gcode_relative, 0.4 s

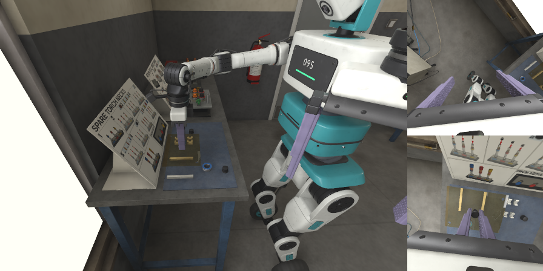R 540 -17 114, 0 0 -100, -7 -100 0, 21. L 306 378 323, 0 0 -100, 76 -65 0, 128. Base. Camera 532 523 542, -11 -80 -59, -99 13 1

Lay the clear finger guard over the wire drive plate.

T1 G91 G1 X-16.8 Y-56.3 Z25.8 A0.0 B0.0 C0.0 S0.0
